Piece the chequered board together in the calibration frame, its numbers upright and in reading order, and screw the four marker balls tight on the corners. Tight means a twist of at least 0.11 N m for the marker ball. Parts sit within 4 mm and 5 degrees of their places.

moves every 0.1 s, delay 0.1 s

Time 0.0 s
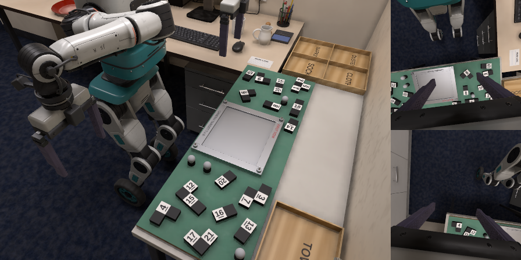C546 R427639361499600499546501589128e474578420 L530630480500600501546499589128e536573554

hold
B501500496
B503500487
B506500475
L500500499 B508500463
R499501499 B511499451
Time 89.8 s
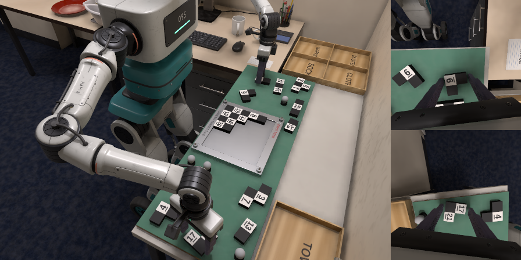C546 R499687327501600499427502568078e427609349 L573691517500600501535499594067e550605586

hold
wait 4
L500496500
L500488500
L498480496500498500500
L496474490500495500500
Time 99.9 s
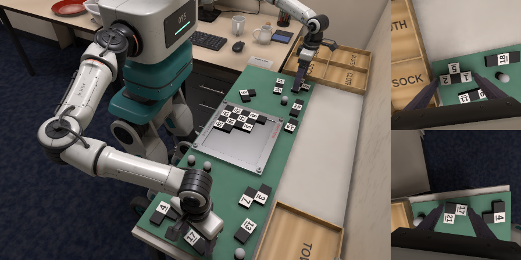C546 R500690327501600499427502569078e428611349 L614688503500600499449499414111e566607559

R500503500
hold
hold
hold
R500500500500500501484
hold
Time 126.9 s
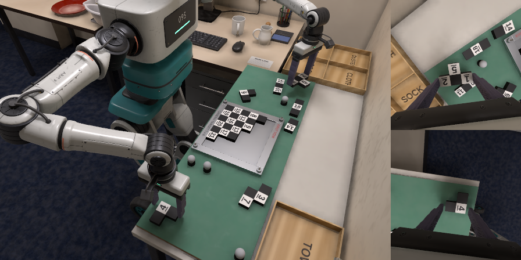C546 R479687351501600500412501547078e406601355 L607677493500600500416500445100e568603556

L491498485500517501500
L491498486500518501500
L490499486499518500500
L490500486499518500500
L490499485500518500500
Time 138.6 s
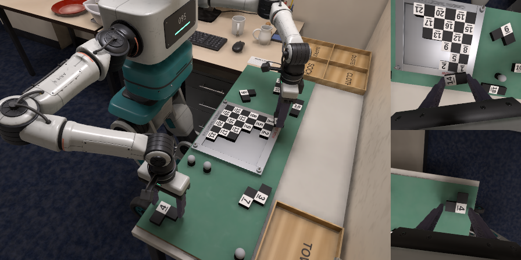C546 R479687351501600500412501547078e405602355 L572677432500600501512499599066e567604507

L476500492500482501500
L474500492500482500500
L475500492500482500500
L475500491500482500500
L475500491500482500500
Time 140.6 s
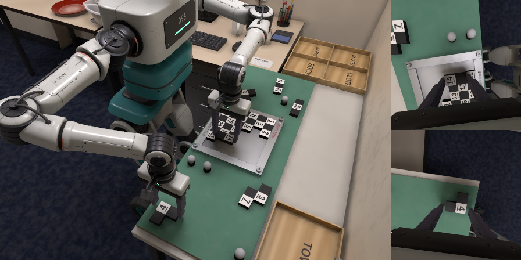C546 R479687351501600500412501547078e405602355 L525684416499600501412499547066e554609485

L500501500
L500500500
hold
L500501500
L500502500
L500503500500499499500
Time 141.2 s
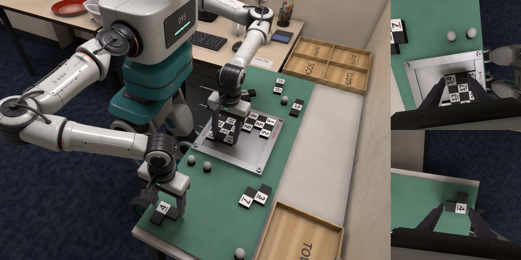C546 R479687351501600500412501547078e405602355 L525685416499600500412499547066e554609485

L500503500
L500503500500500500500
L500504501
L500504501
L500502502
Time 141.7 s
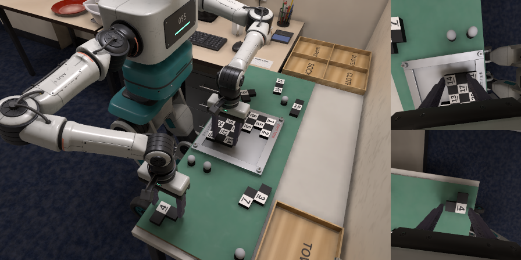C546 R479687351501600500412501547078e405602355 L525687417499600500411499547066e554610485

L500501502
L500501502
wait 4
L500500500500500500514
L500500500500500500507
hold
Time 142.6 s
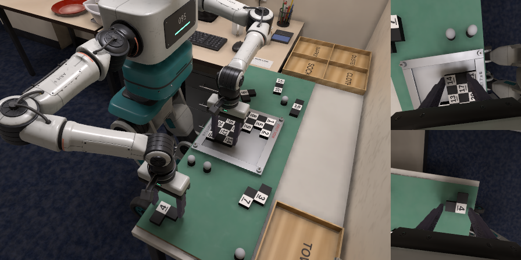C546 R479687351501600500412501547078e405602355 L525688417499600500411499546066e554610485

hold
hold
hold
L500496500
L500487500
L505480503500497500500
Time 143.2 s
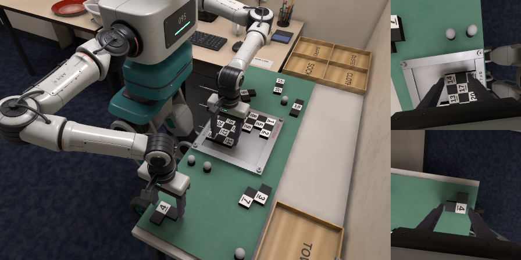C546 R479687351501600500412501547078e405602355 L525687417499600500411499546073e555610485

L516478509500491500500
L520483512500489500500
L511492507
hold
hold
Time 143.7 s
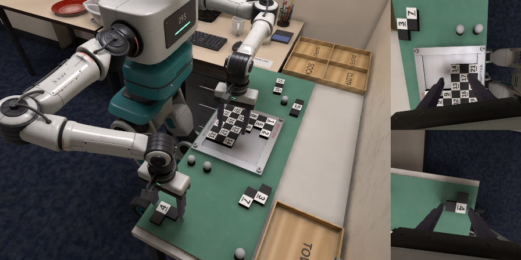C546 R479687351501600500412501547078e405602355 L531678421499600500407499536073e559605490

L500500500
R500500500 L507499504500496500539
L519496511500489500500
L529495517500484500500
L532497519500482500500
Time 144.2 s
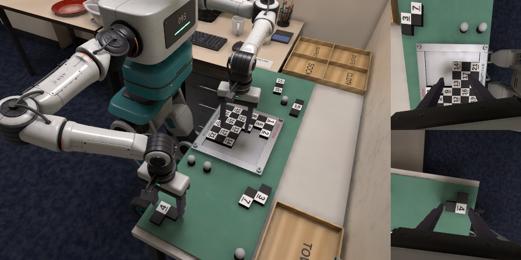C546 R479687351501600500412501547078e405602355 L536677424500600500403500526075e562604496

L531499519500482500500
L531499519500482500500e511496525
L532500519501482500500e509496523
L532500519501482500500e508498523
L532501519500482500500e507499522
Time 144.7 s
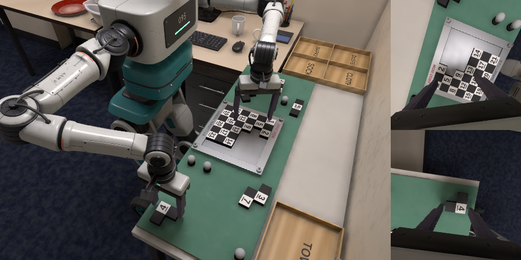C546 R479687351501600500412501547078e405601355 L554676435499600500400499491112e568603510

L533500519500482500500
L533500519500483500500
L532501519500483500500
L531500518500482500500
L532500519500482500500
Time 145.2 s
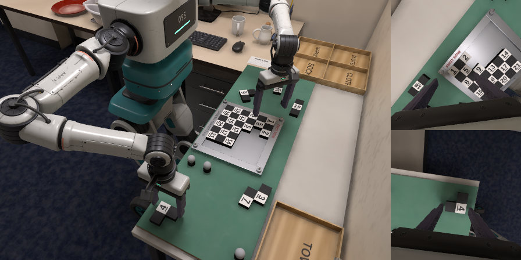C546 R479687351501600500412501547078e406601355 L572676446499600499409499457112e570603522

L532500519501482500500
L531500519501482499500
L531500519500483499500
L532501519500483500500
L532504519500482500500
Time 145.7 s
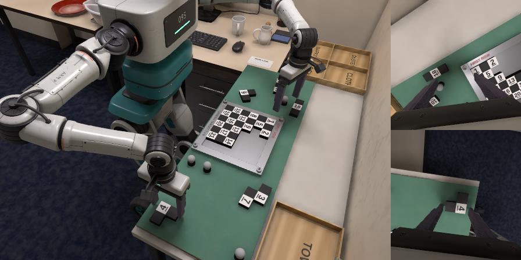C546 R479687351501600500412501547078e406601355 L589676457499600499429499429112e571603530

L531507519500482500500
L526512516500485499500
L517519509500491499500
L508522504500496500500
L502519501
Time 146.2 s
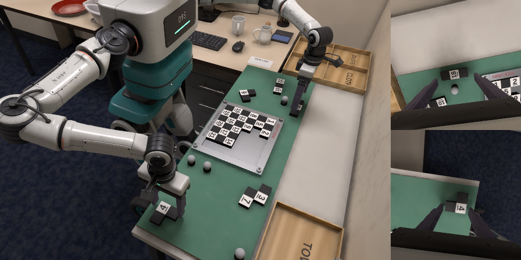C546 R479687351501600500412501547078e406601355 L602683465499600499450499414112e571607532

L500512500500500499500
hold
hold
hold
hold
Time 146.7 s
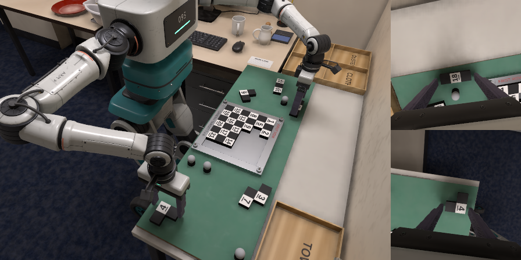C546 R479687351501600500412501547078e406601355 L602688465500600499450499413112e571609532

L501501500
L502503500
L502505500
L501505500
L500505500
L500505500
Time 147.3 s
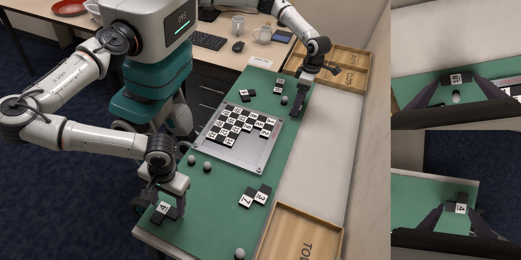C546 R479687351501600500412501547078e406601355 L603690465500600499450499413112e571609531

L500504500
hold
hold
L500500500500500500482
hold
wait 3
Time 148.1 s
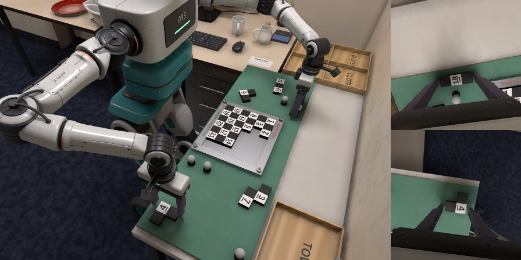C546 R479687351501600500412501547078e406601355 L603691465500600499450499413104e571610531

hold
hold
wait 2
L500494499
L500486499
L497478498500501500500
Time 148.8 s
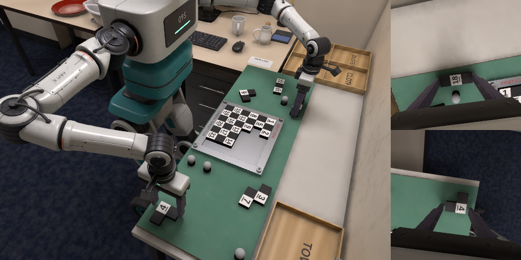C546 R479687351501600500412501547078e406601355 L603688464500600499450499413100e571609531

L492472496500504500500
L484473491500508500500
L476480486501512500500
L470488483501515500500
L469493481500516500500
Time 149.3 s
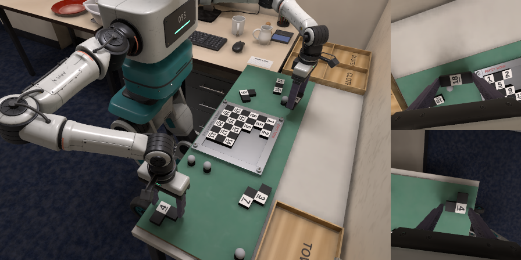C546 R479687351501600500412501547078e406601355 L595677460500600499438500422100e571604531

L469496481500515501500
L469497481500515501500
L469499481500516501500
L469500481500516500500
L468500481500516500500e498496483
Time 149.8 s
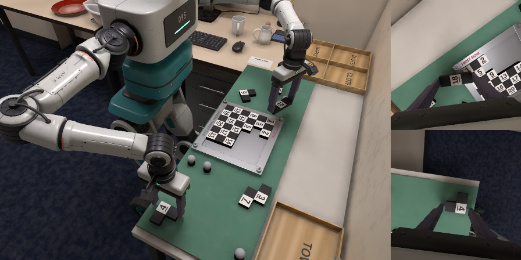C546 R479687351501600500412501547078e406601355 L576675448500600500416500446100e570603522

L468500481500516501500
L469499481500516501500
L469499481499516500500
L470500481499516500500
L470500481500515501500
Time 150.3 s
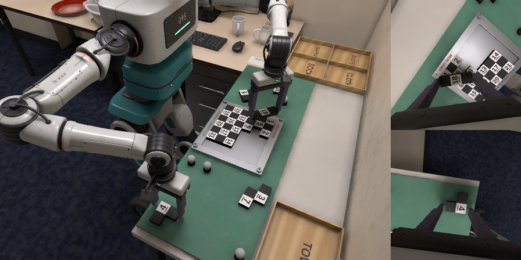C546 R479687351501600500412501547078e405602355 L559675437500600499403499475100e568602511

L469500481500515501500
L469500481500516500500
L468500481500516500500
L469500481499516500500
L469500481499516500500
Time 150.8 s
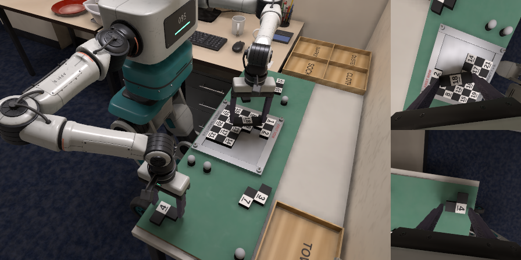C546 R479687351501600500412501547078e405602355 L541675426499600500400499505100e563603498

L469500481500515500500
L469501481500515500500
L469502480499516500500
L470504481499516500500
L471506482500515500500
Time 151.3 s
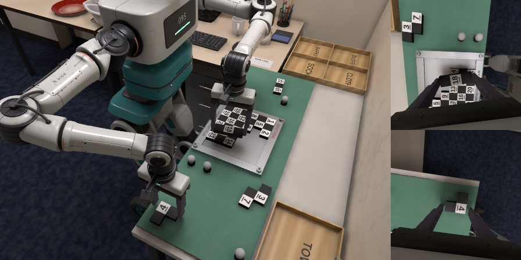C546 R479687351500600500412501547078e405602355 L526676416499600500405499532100e556603487

L478512486500512500500
L487518492499507500500
L495518497
L499513499
L500508500
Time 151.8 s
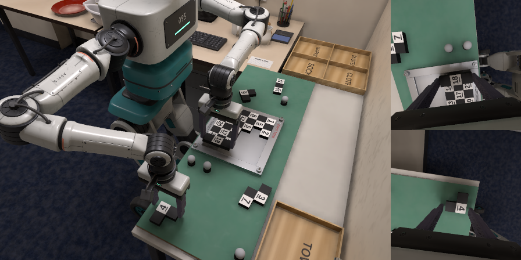C546 R479687351501600500412501547078e405602355 L518684411499600500411500546100e549608479

hold
L500500500
hold
L500499500501500500500
L500501500
L500502499500501500500
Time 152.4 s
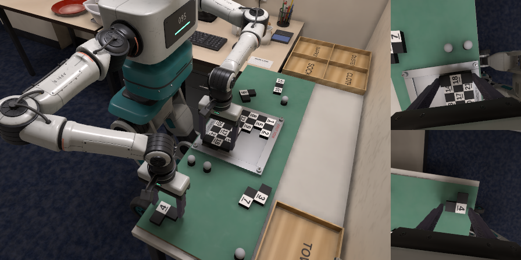C546 R479687351501600500412501547078e405602355 L517684411499600500411499546100e549608479

L500504500
L499504500
L499504500
L500505501501500500500
L500505501
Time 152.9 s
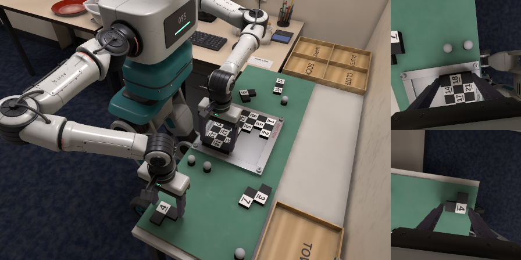C546 R479687351501600500412501547078e405602355 L517687411499600501412499547100e548609478

L500504500
L499503500
L499502501
L499501501
L499501500
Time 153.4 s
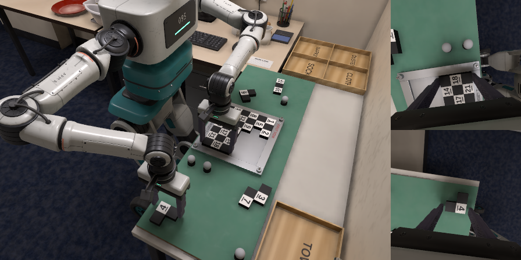C546 R479687351501600500412501547078e405602355 L517689411499600501412499547100e548610478

hold
hold
hold
L500500500500500500514
L500500500500500500512
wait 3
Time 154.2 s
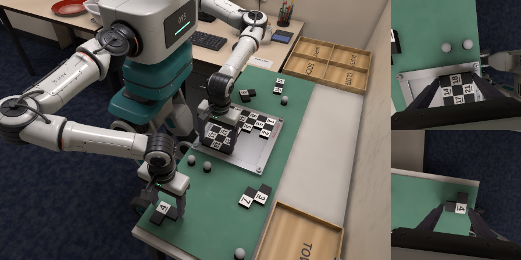C546 R479687351501600500412501547078e405602355 L517689411499600501412499547113e548610478

hold
L500497500
L500489501
L503481504500498500500
L511477513500493500500
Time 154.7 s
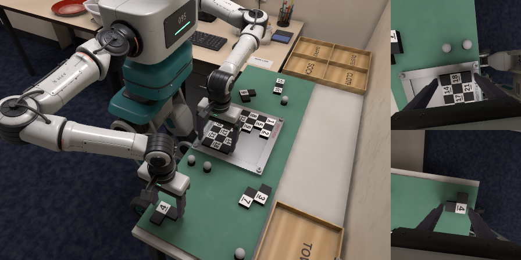C546 R479687351501600500412501547078e405602355 L517684412499600501411499546112e549608479

L520478522500488500500
L525484529500485501500
L527491532501483501500
L528495533501482500500
L528497533501481500500
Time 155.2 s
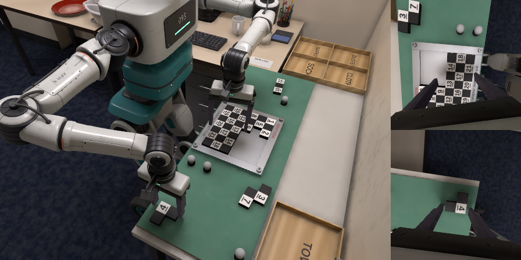C546 R479687351501600500412501547078e405602355 L530676428499600500402499518112e562603496

L529498533501481500500
L529500533501482500500
L529501534500482500500
L529501534500482500500
L529500534501482500500
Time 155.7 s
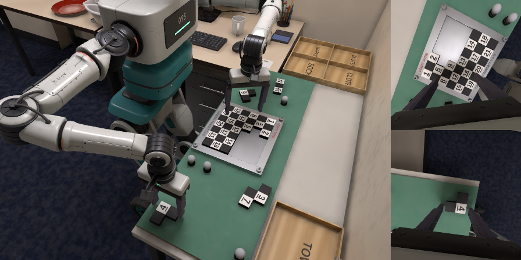C546 R479687351501600500412501547078e405602355 L545676445499600499401499486112e569603513

L528500534501482500500
L527500533501482500500
L527501533501482500500
L528500533501482500500
L529500533500482500500
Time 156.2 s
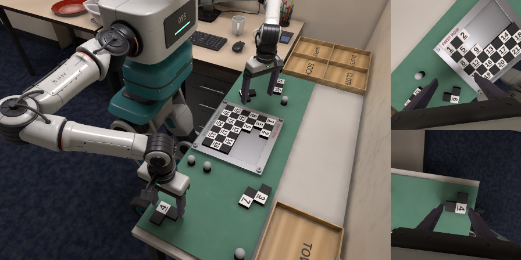C546 R479687351501600500412501547078e405602355 L562676465499600499414499450112e571603540

L529500533500482500500
L529500533501482500500
L529500533501482500500e493496530
L529501533500482500500e492496529
L529502533500482499500
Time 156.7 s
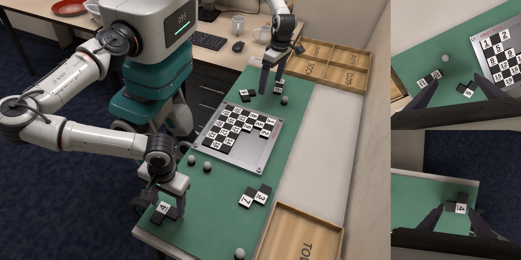C546 R479687351501600500412501547078e405601355 L576676482498600499434498425112e568602555

L529504534501482500500
L528506533501482500500
L524510529500484500500
L516518519500490499500
L508522509500495499500
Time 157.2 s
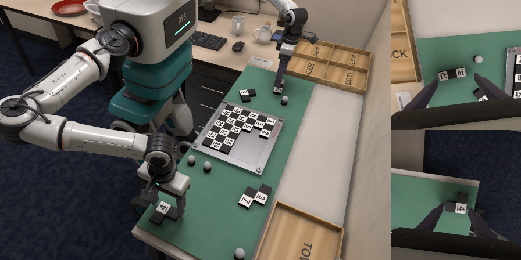C546 R479687351501600500412501547078e405602355 L591682500499600498462498408112e562604569

L503519503
L501513501
L500506500
hold
hold
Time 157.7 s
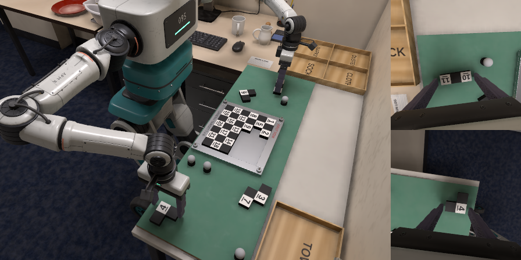C546 R479687351501600500412501547078e405602355 L592688501499600498463498407112e562606569

R500501500
R500503499
R500505498
R500505499
R500505500
R500505500
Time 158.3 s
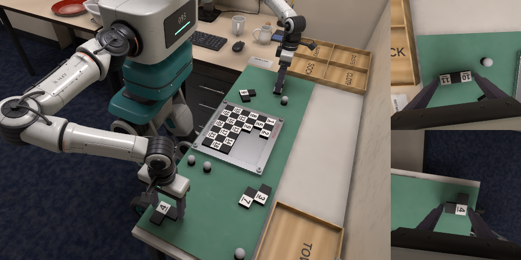C546 R479690350501600500412501547078e406602355 L592688501500600498463498407112e562606569

R500504499
R500502499500499499500
hold
hold
hold
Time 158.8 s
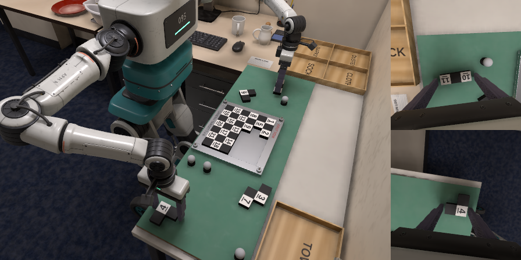C546 R479691350501600500411501546078e406602355 L592688501500600498463498407112e562606569

R500500500500501500484
hold
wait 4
R500500500500500500494
hold
R500496501
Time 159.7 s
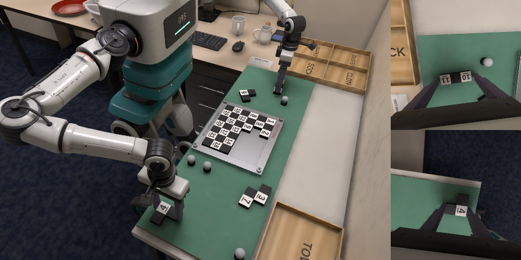C546 R479691350501600500412501547067e406602355 L592688501500600498463498407112e562606569

R500488501
R502479501500497500500
R505472503500493500500
R505476504500493500500
R503488502
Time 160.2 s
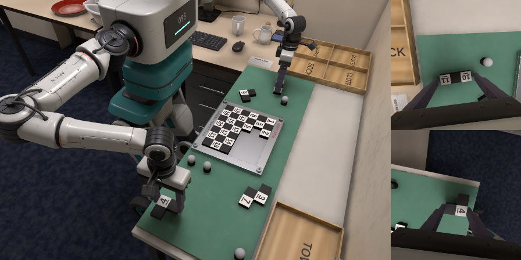C546 R480681351502600499409502541067e405601355 L592688501500600498463498407112e562606569

hold
hold
hold
hold
R505495504500492500500
R511491508500484500500
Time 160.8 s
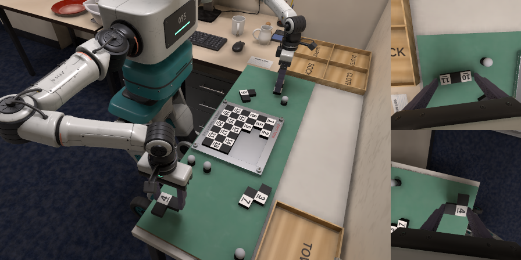C546 R480679352502600500408502540067e405601355 L592688501500600498463498407112e562606569

R514491510499481501500 L500501500
R514493511500481500500
R514495510500482500500e513502495
R513496510500482500500
R513497510500482500500
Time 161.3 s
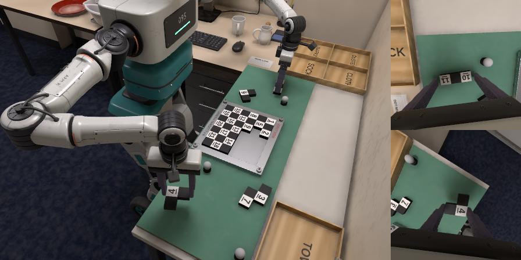C546 R488675357501600500400501504067e413604352 L592688501500600498463498407112e562605568

R514498510500481500500
R514498510500481500500
R513498510500482500500
R513499510500482500500e515502496
R514499511500482499500
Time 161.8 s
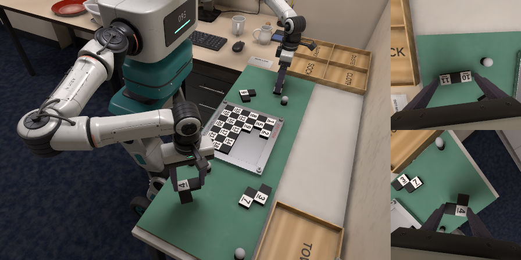C546 R494674363501600500404501471067e420607350 L592688501500600498463498407112e562605568

R514499510501482499500
R513500510501481500500
R513500510500481500500
R514500510499482500500
R514500510500482500500
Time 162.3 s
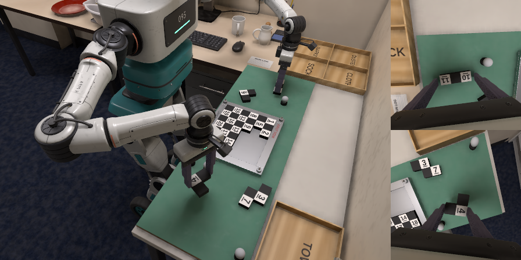C546 R502674369501600501423501436067e431609349 L592688501500600498463498407112e562606569

R514501510500482500500
R513501510500482500500
R513500510500481500500
R513499510500481499500
R513499510500482499500e516500500
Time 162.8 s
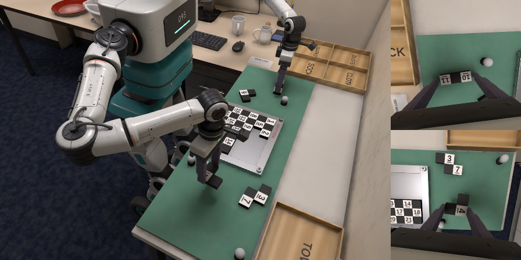C546 R509674374501600501450501413067e440612349 L592688501500600498463498407112e562606569

R514500510500482500500e518499500
R514499510500482500500
R514500510500482500500
R513500510500482500500 L500500500
R514500510500481500500
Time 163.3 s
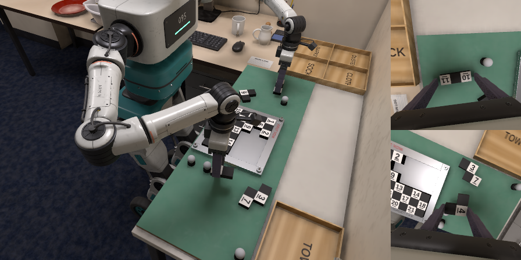C546 R516674380500600501483501401067e450613349 L592688501500600498463498407112e562606569

R514500510500481500500
R514500510500482499500
R514499510500482499500
R514499510500482500500
R514500510500482500500
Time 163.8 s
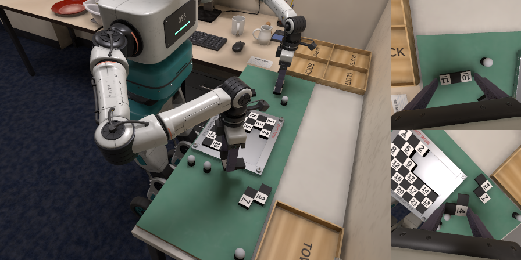C546 R524674385500600501519501402067e459613351 L592688501500600498463498407112e562606569

R513501511500481500500
R513500510500481500500
R514500510500482500500
R514501510500482499500
R513501510500482499500
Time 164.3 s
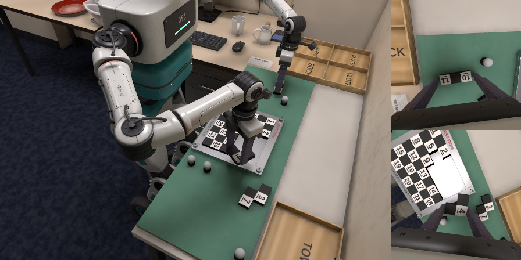C546 R531674391499600501553501415067e468614355 L592688501500600498463498407112e562606569

R513501510500482500500
R513502510500481500500
R513504510500481500500
R514505510500482500500
R513507510500483499500
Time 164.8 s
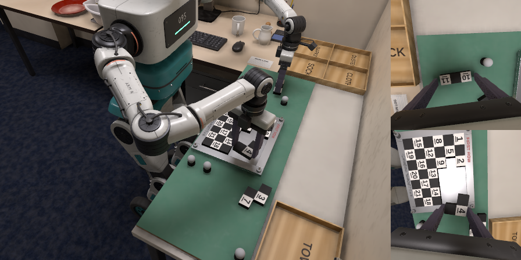C546 R538675395499600501577501436067e475614358 L592688501500600498463498407112e562606569

R509513507500488499500
R505519504500493500500
R502518501
R500513501
R500507500
